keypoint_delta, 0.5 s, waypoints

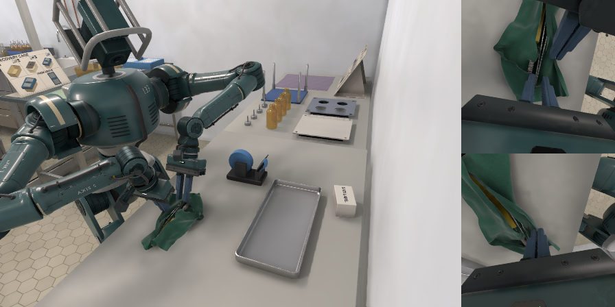R -216 530 675, 16 92 35, -91 0 40, 2. L -170 532 724, -17 91 -38, -91 0 40, 14. Base. Camera 1440, -2 48 88, 100 5 0

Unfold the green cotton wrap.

R500500500505500499496500502 L498503501499500500499500500 B499500500
